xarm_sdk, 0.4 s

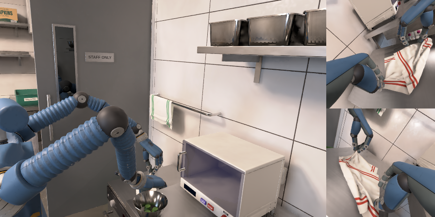R 691 -195 40, 17 2 -99, 98 14 17, 51, tips 26 35 198, 37 112 200, 7 112 199, -22 113 194. L 838 84 64, 0 1 -100, -57 82 1, 0, tips 28 -72 196, 37 -96 199, 7 -80 199, -22 -83 193. Camera 90 -1157 859, 54 81 -23, 84 -54 4
right.set_servo_cartesian([690.9, -194.6, 40.5, 170.1, 0.0, 98.0])
right.set_gripper_position(284)
right.move_thumb(25.5, 34.8, 198.0)
right.move_index(36.8, 111.8, 199.5)
right.move_middle(7.0, 112.2, 199.4)
right.move_ring(-22.0, 112.5, 193.7)
left.set_servo_cartesian([838.3, 84.1, 64.0, 179.7, 0.2, -145.0])
left.set_gripper_position(0)
left.move_thumb(28.2, -72.4, 196.4)
left.move_index(36.8, -96.1, 198.9)
left.move_middle(6.7, -80.1, 199.5)
left.move_ring(-22.3, -83.5, 193.4)

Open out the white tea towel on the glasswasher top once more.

right.set_servo_cartesian([723.0, -173.2, 65.4, 171.7, 0.7, 107.1])
right.set_gripper_position(278)
right.move_thumb(26.3, 36.2, 198.0)
right.move_index(36.8, 112.8, 199.5)
right.move_middle(7.0, 113.2, 199.4)
right.move_ring(-22.0, 113.1, 193.7)
left.set_servo_cartesian([838.0, 83.7, 59.7, 179.8, 0.2, -145.0])
left.move_thumb(30.1, -97.6, 185.6)
left.move_index(36.1, -81.6, 194.2)
left.move_middle(7.8, -71.3, 195.0)
left.move_ring(-22.3, -84.1, 193.5)
